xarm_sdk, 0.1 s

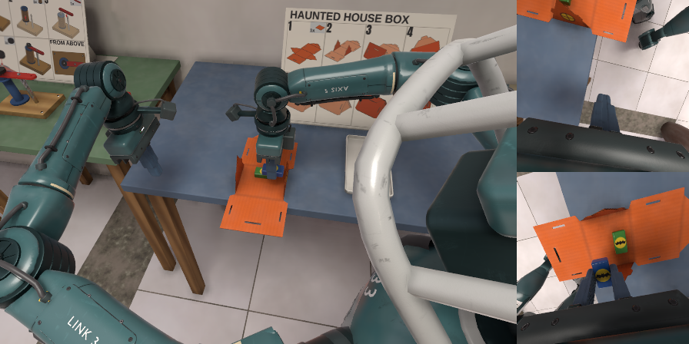R 491 17 79, 0 -1 -100, 84 -54 0, 25. L 542 259 129, -9 -14 -99, -84 54 0, 0. Base. Camera 30 216 627, 63 -22 -74, -37 -93 -3
right.set_servo_cartesian([491.0, 16.7, 78.8, 179.9, 0.4, 57.5])
right.set_gripper_position(193)
left.set_servo_cartesian([542.4, 259.0, 129.4, -180.0, -9.7, -122.6])
left.set_gripper_position(0)
base.move(0.0, 0.0, 0.0)

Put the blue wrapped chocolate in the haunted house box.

right.set_servo_cartesian([491.5, 18.5, 38.8, 180.0, -0.2, 57.6])
right.set_gripper_position(132)
left.set_servo_cartesian([542.5, 259.1, 129.2, -180.0, -9.7, -122.6])
left.set_gripper_position(3)
base.move(-0.1, 0.1, 0.0)
